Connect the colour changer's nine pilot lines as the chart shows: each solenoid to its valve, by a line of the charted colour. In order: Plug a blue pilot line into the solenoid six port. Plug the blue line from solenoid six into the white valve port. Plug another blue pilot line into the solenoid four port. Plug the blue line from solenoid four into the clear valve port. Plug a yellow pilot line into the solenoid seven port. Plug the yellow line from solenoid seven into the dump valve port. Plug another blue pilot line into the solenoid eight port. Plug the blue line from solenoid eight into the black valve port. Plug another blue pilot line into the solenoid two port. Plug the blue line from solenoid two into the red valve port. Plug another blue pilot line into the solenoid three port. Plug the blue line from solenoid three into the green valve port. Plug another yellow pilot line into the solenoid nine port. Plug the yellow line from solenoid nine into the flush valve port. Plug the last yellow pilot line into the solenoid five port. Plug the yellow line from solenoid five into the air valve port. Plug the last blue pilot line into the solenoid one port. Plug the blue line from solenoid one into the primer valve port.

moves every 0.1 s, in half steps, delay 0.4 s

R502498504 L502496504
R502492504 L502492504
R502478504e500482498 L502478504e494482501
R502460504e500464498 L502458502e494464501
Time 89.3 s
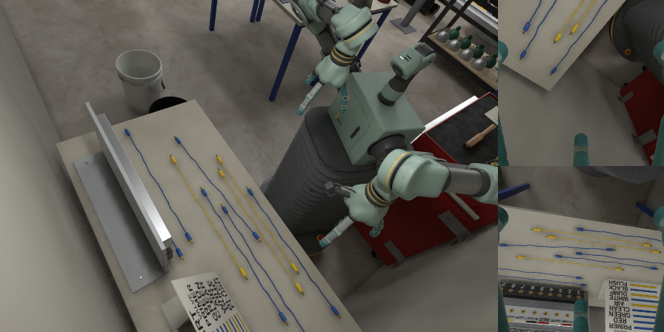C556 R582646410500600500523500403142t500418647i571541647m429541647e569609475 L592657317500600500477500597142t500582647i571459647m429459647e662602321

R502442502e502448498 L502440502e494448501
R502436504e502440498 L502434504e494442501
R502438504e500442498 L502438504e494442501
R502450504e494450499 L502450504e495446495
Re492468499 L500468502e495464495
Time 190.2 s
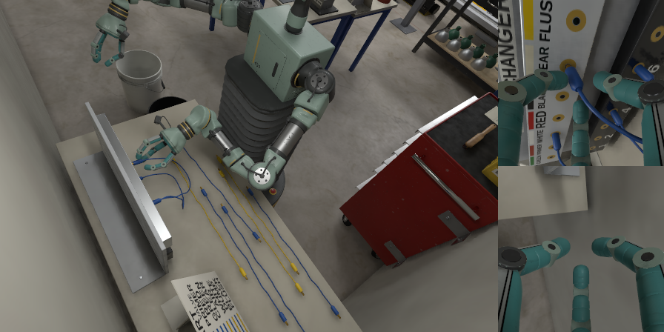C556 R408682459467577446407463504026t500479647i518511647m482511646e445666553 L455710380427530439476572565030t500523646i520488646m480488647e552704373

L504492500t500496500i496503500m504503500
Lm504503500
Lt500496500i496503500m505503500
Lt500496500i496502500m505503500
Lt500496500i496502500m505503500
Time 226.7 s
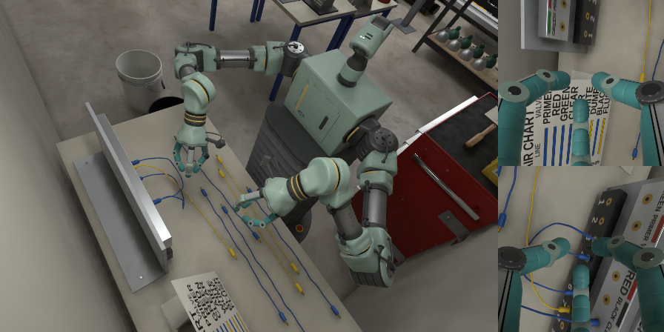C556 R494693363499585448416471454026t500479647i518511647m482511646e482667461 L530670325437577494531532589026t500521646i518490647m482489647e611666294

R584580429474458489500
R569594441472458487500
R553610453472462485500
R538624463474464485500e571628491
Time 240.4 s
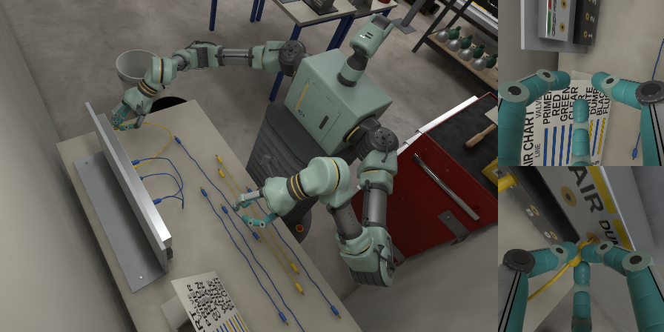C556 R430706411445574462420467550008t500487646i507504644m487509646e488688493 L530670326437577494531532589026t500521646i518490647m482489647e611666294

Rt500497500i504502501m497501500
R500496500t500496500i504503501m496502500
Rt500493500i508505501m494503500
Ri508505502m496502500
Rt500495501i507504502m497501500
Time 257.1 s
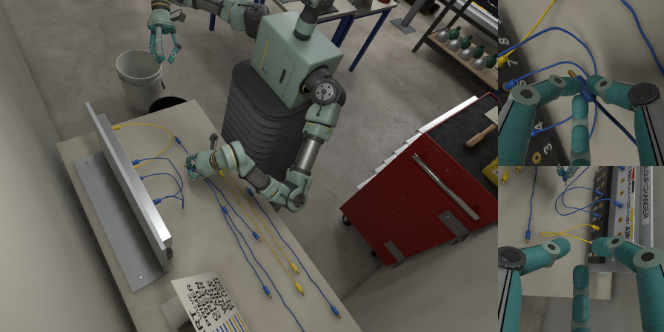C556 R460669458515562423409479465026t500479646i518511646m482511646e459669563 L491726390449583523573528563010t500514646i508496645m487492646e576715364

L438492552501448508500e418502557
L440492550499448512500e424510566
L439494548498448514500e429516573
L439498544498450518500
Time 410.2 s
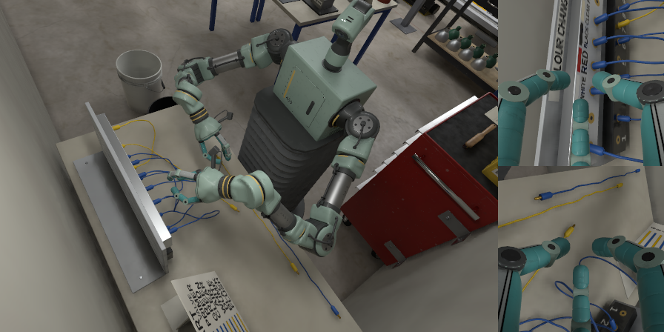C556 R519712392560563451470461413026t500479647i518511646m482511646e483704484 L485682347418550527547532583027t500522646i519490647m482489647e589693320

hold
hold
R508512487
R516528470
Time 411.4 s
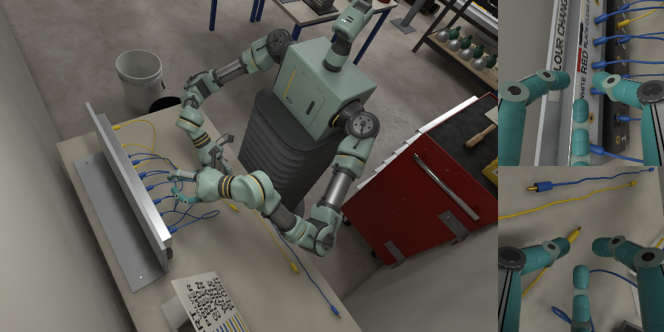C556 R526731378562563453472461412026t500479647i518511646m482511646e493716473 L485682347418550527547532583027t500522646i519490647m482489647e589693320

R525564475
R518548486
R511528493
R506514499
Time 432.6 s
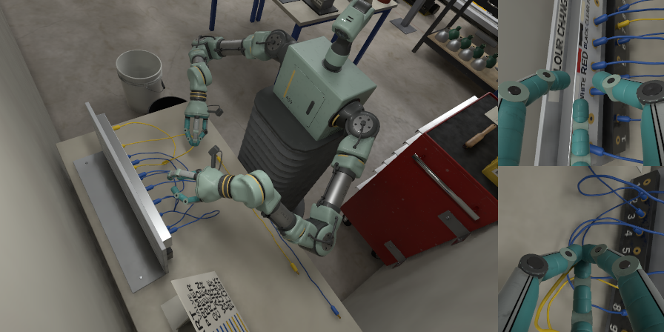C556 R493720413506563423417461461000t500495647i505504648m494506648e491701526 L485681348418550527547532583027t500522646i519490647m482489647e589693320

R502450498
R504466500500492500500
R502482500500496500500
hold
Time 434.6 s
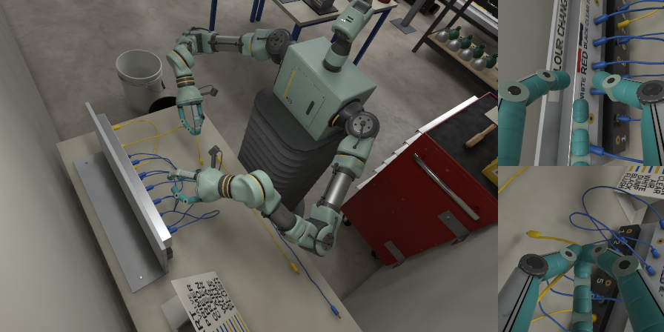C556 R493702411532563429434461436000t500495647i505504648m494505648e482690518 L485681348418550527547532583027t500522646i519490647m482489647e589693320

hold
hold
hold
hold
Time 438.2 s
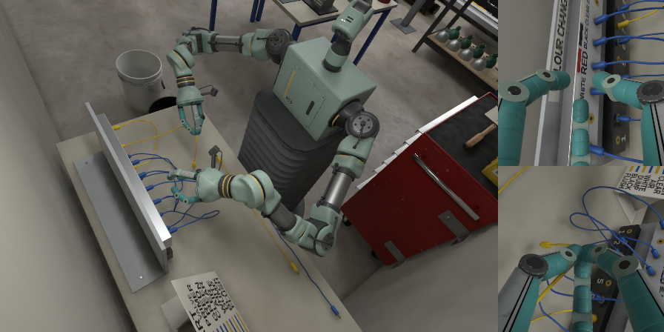C556 R494703412532563429434461436000t500495647i505504648m494505648e483691518 L485681348418550527547532583027t500522646i519490647m482489647e589693320

R502572548500488500500
R490574550500488500500
R480570553500488500500
R475566556500490500500
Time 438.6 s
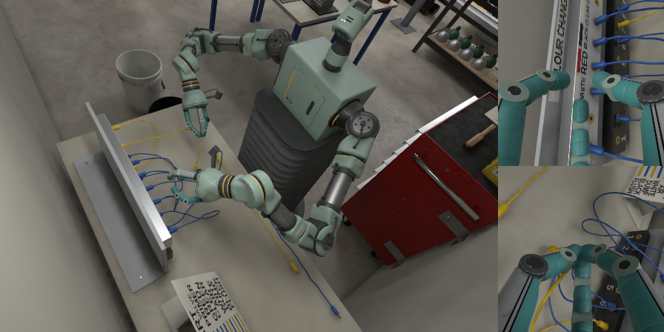C556 R499710416534563430436461434000t500495647i505504648m494505648e486693523 L485681348418550527547532583027t500522646i519490647m482489646e589693320

R471564556500490500500
R471564556500490500500e523514523
R469566556500490502500e522516517
R470566554502490502500
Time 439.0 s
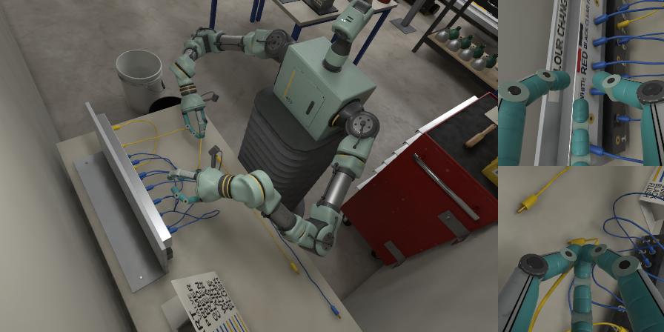C556 R497722424539563432440461430000t500495647i505504648m494505648e491696530 L485681348418550527547532583027t500522646i519490647m482489647e589693320

R470566552
R472566550500496500500
R474564548500498500500
R475560543
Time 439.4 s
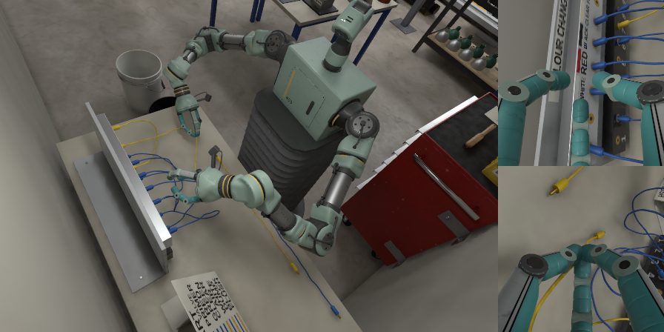C556 R492732433542563434444461427000t500495647i505504648m494505648e495698536 L485681348418550527547532583027t500522646i519490647m482489646e589693320

R480548535
R487536524
R494520515
hold
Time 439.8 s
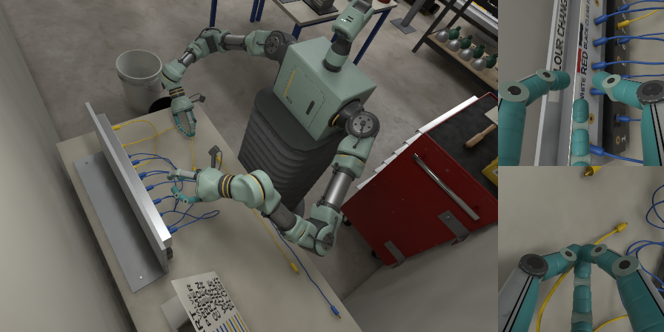C556 R487743441544563436446461425000t500495647i505504648m494505648e498700538 L485681348418550527547532583027t500522646i519490647m482489647e589693320

hold
hold
R502498500
hold
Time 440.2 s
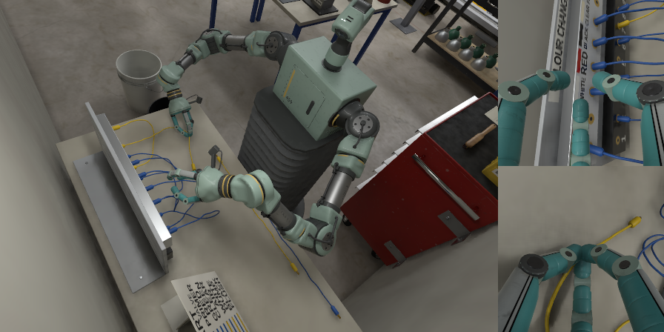C556 R485749445544563436446461425000t500495647i505504648m494505648e500701539 L485681348418550527547532583027t500522646i519490647m482489646e589693320

Rt500513492i484489488m516489488
Rt500502496i495496494m505495494
Rt500488500i509504498m493502498
Rt500487500i513507499m488505499
Rt500484500i515509500m487506500
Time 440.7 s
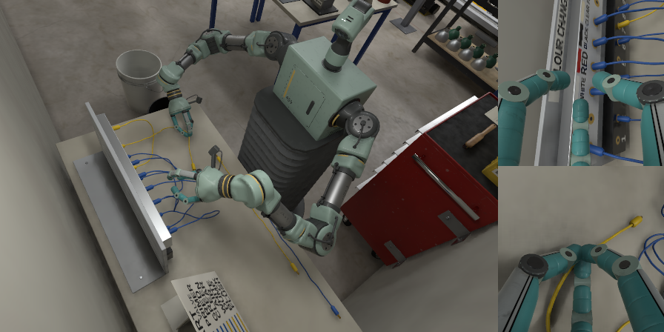C556 R485749445544563436446461425000t500495647i505504648m494505648e500701539 L485681348418550527547532583027t500522646i519490647m482489647e589693320

Rt500491500i510506501m491505501
Rt500497500i504502501m496502501
hold
Rm501500500
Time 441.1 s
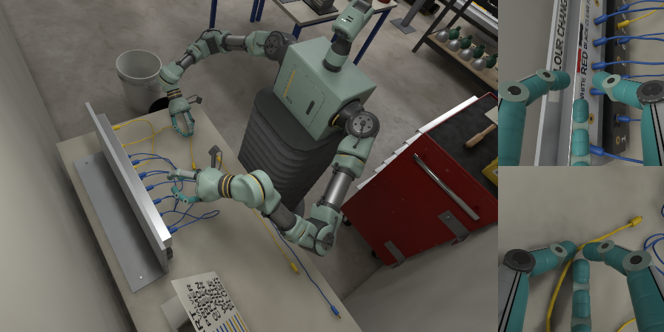C556 R485749445544563436446461425014t500484647i512507646m487508646e500701539 L485681348418550527547532583027t500522646i519490647m482489647e589693320

hold
R502490500
R503474496
R506458483
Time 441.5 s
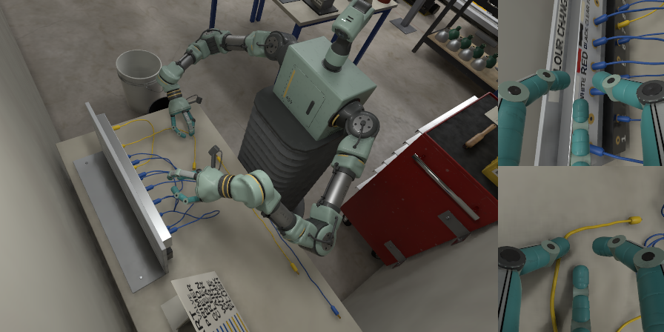C556 R485749445544563436446461425027t500479647i519511647m481511647e500701539 L485681348418550527547532583027t500522646i519490647m482489647e589693320

R510444465500502500500
R515444440500510500500
R518450415500524500500
R522466403500532500500
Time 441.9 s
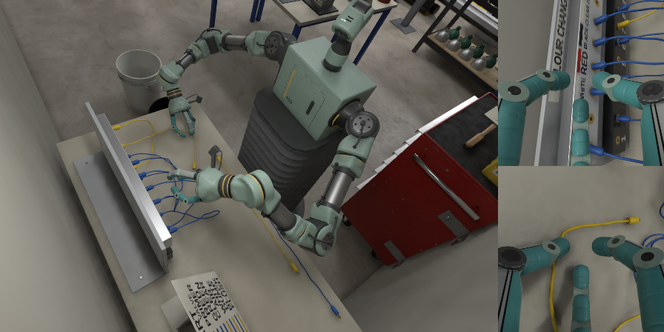C556 R484748444544563436446461425027t500479647i519511647m482511647e500701539 L485681348418550527547532583027t500522646i519490647m482489647e589693320

R522480401500536500500
R519492413498530500500
R515500430498522500500
R512502452
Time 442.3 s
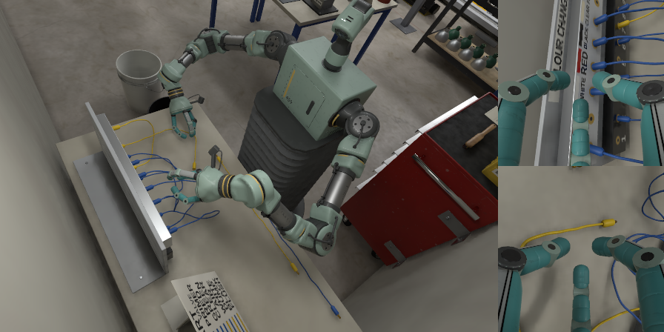C556 R486740435539563433441462429027t500479647i519511647m482511647e497700537 L485681348418550527547532583027t500522646i519490647m482489647e589693320

hold
hold
hold
hold
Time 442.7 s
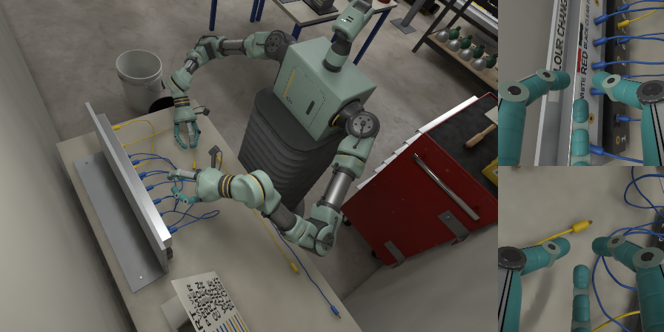C556 R488739421528563428431462439027t500479647i519511647m482511647e496704531 L485681348418550527547532583027t500522646i519490647m482489647e589693320

R509500491500508500500
R516504480500516500500
R523510471500526500500e514530486
R524514469500534502500e522540485
R524520469500538502500
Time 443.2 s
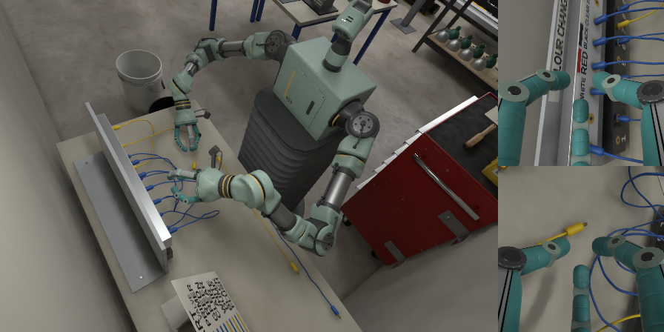C556 R489739419527563427430461440027t500479647i519511647m482511647e496706528 L485681348418550527547532583027t500522646i519490647m482489647e589693320

R522524469500540500500
R520534469500534500500
R517540472500524500500
R511540476
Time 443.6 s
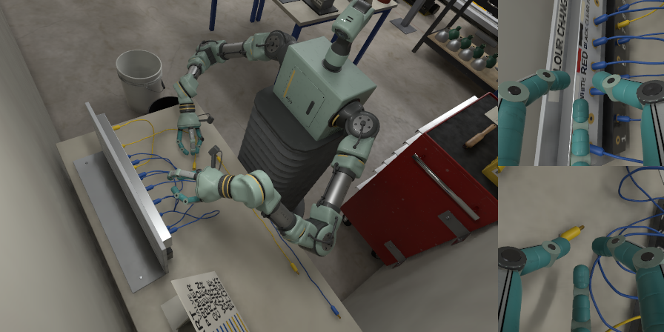C556 R491741415519563425424461448027t500479647i519511647m482511647e498709527 L485681348418550527547532583027t500522646i519490647m482489647e589693320

R506536483500506500500
R505524489
hold
hold
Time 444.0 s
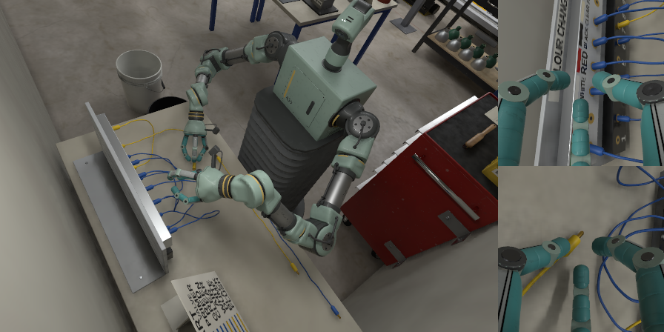C556 R494746410504563423415461464027t500479647i519511647m482511647e503718524 L485681348418550527547532583027t500522646i519490647m482489646e589693320

Rm499499500
Rt500497501
Rt500496502
R500502502t500495502m498498500
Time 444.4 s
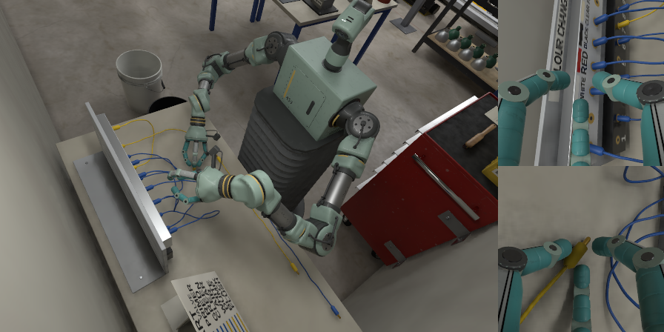C556 R494750408503563422414461466025t500481646i519511647m483511647e506721522 L485681348418550527547532583027t500522646i519490647m482489647e589693320

R502500504
R503500506t500494503
R503502508m497499501
R503504508
Rt500494502
Rt500493502
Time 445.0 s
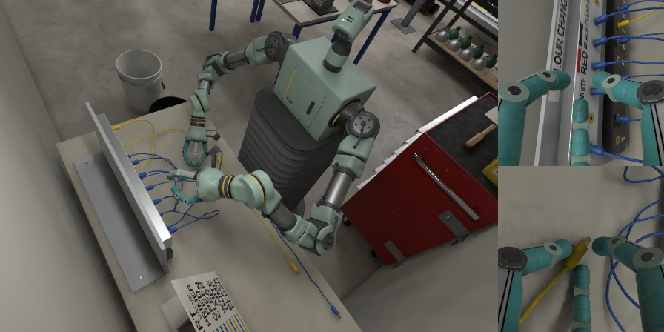C556 R494750408503563422414462466024t500481646i519511647m483510646e505721522 L485681348418550527547532583027t500522646i519490647m482489647e589693320

hold
hold
R502508504t500503501i495497500m503498501
R504510503t500504500m504498500
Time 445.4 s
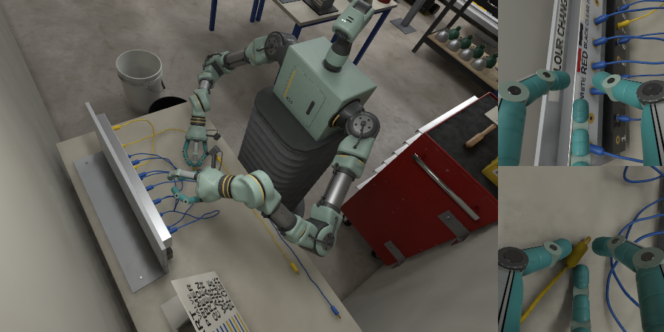C556 R494750408502563422414461466025t500481646i519511647m482510646e506721523 L485681348418550527547532583027t500522646i519490647m482489646e589693320

Rt500504500i495497499m504497500
Rt500502500
R500506502t500502500i495497498m504496498
R500504502t500503499i493496497m506495497
R500492502
R500478502t500503499i495497498m506494497
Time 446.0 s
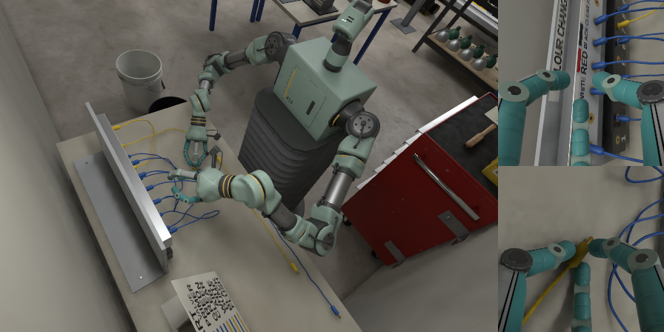C556 R495751409502563422414461466016t500485646i514508647m486510647e506721523 L485681348418550527547532583027t500522646i519490647m482489647e589693320

R500460502
R500444502t500502499i501501500m503495498
R502444502i502502501m501496499
R502452502
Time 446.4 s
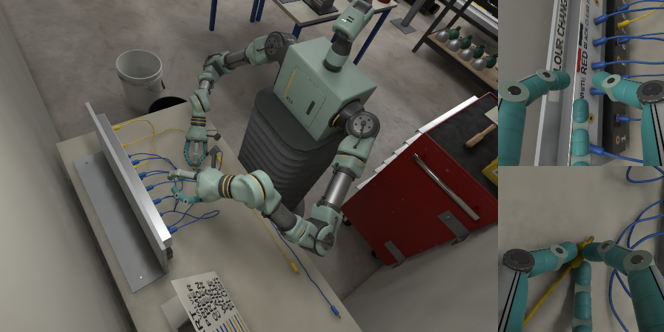C556 R495751409503563422414462466009t500487645i508505644m488510646e506721523 L485681348418550527547532583027t500522646i519490647m482489647e589693320

R504468500
hold
hold
hold
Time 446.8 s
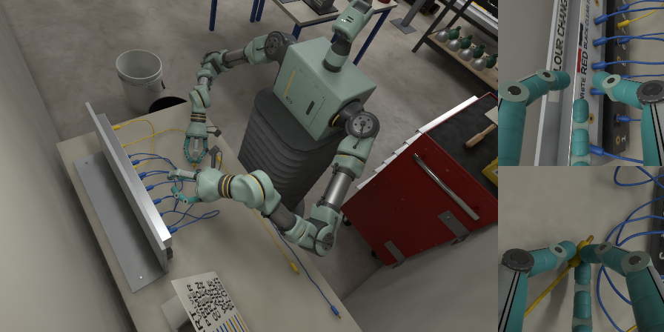C556 R494744409502563423414462466009t500486646i507504644m489509646e503718523 L485681348418550527547532583027t500522646i519490647m482489647e589693320

hold
R496476500
R490454497
R472426489500508502500
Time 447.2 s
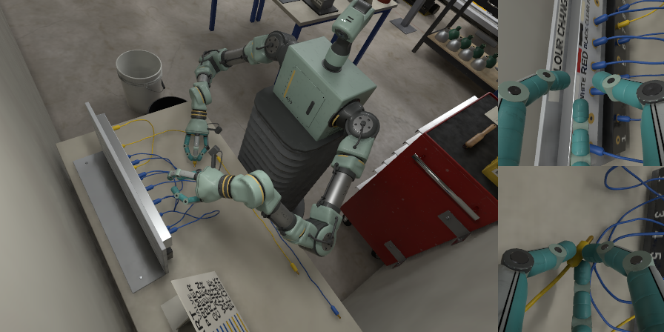C556 R495741409503563423414462466010t500486646i508505644m488509646e501717523 L485681348418550527547532583027t500522646i519490647m482489647e589693320

R459412481500518500500
R449412478500532500500
R445420477500542500500e467488444
R442432475502548500500
R442438473502552500500
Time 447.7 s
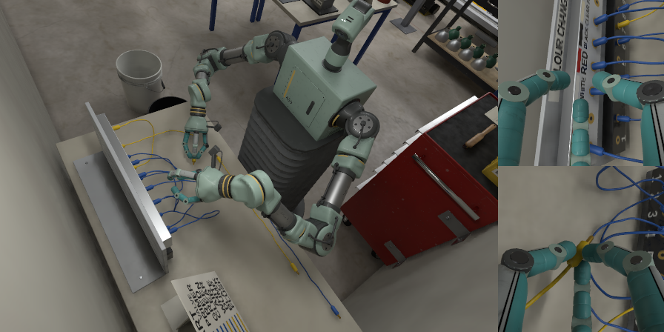C556 R492734408501563423414461467010t500486646i508505644m488509646e497713521 L485681348418550527547532583027t500522646i519490647m482489647e589693320

R440438473502554500500
R440438475500554500500m501495499
R443434481500554500500
R446430485502554500500
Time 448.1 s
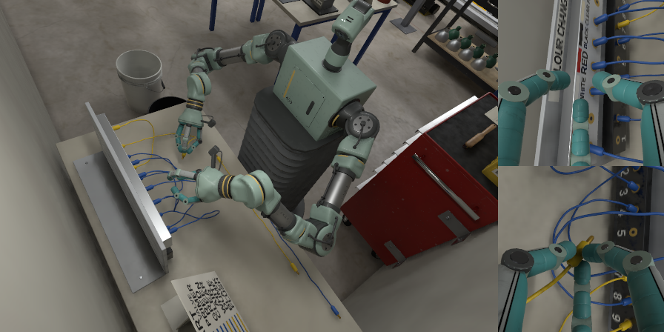C556 R484723405487564424409462483010t500486646i508505644m488509646e493711515 L485681348418550527547532583027t500522646i519490647m482489647e589693320

R451424494502554500500
R453424498502552500500m503497498
R449442494502552500500
R439468483502552500500
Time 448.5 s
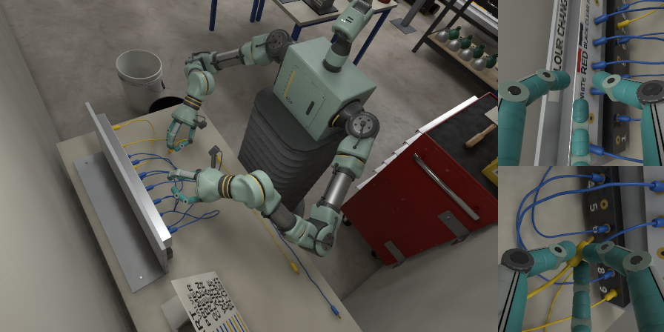C556 R473714401466564431408462510011t500486646i508505644m487508647e487709502 L485681348418550527547532583027t500522646i519490647m482489647e589693320

R430498468500544500500
R424518459500534500500
R433524460500520500500m504498498
R447520466
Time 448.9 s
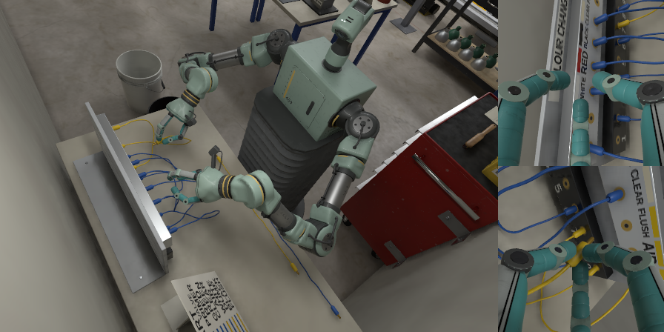C556 R465703400449565444414462535011t500486646i508505644m486508647e481701490 L485681348418550527547532583027t500522646i519490647m482489647e589693320

R469510480
Rt500504499i499499500m505496498
R496498499t500503499i501500500m504497498
hold
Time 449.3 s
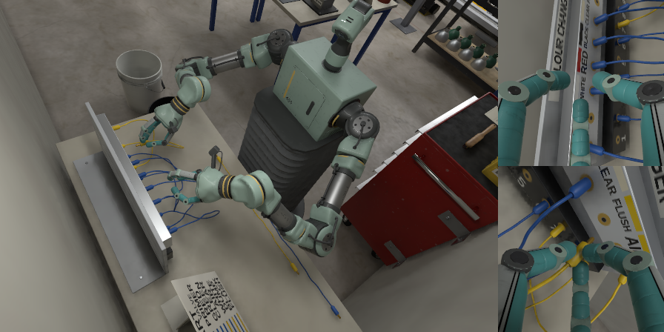C556 R453704395439566457423463552011t500486646i508505644m486508647e481700480 L485682347418550527547532583027t500522646i519490647m482489646e589693320

Ri501500500
R502498502
hold
hold
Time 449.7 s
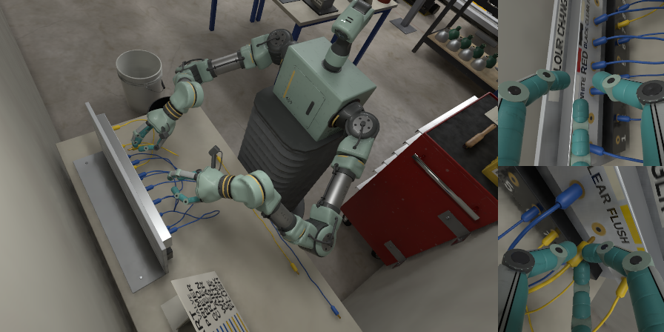C556 R449706392438566458424462553010t500487646i508505644m487509647e482700478 L485681348418550527547532583027t500522646i519490647m482489647e589693320

R504498503
hold
R502498504
hold
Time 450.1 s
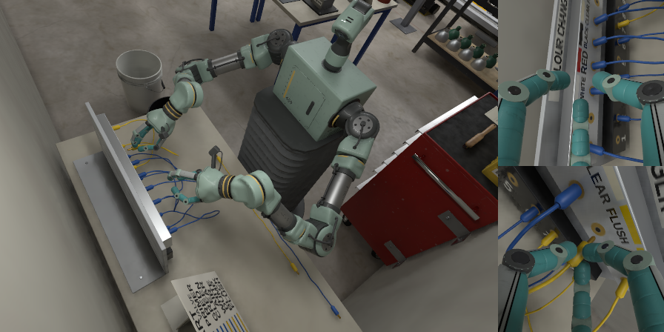C556 R448706392438566458424462553010t500487646i509505644m487509647e482701478 L485681348418550527547532583027t500522646i519490647m482489647e589693320

hold
R498496500503500496500
R496494497505498491500
R493492495507496489500
R495494495507496491500
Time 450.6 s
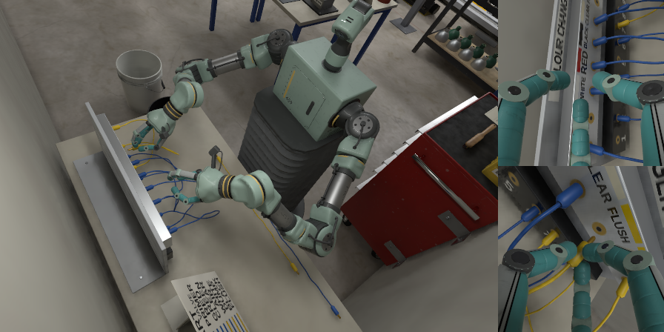C556 R449706392438566458424462553010t500487646i509505644m487509647e482701478 L485681348418550527547532583027t500522646i519490647m482489647e589693320

hold
R500496500502498498500
R502496502
R502496502
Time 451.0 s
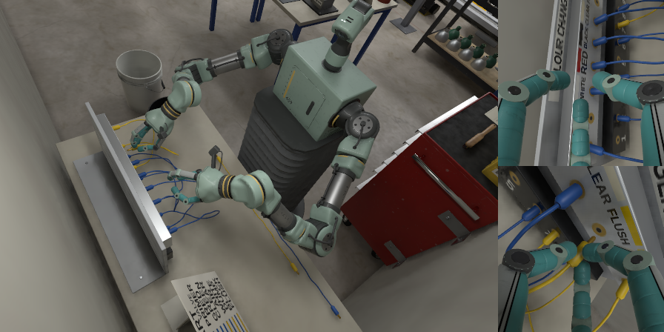C556 R448706391440569459422464552010t500487646i509505644m487509647e481699477 L485681348418550527547532583027t500522646i519490647m482489647e589693320

hold
hold
R496496499
R491496495
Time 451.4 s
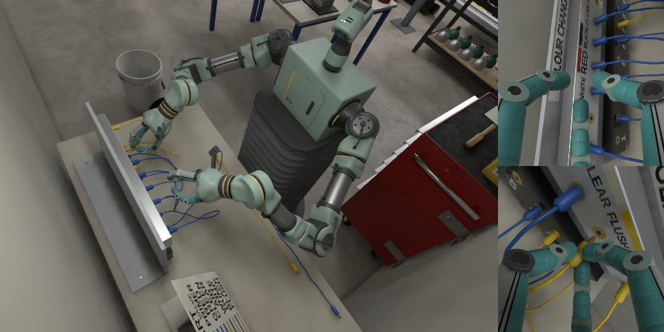C556 R447706391443571459421465550010t500487646i509505644m487509647e481698476 L485681348418550527547532583027t500522646i519490647m482489646e589693320

R491496493
R493498495
R496500499
R496500500
R496498500
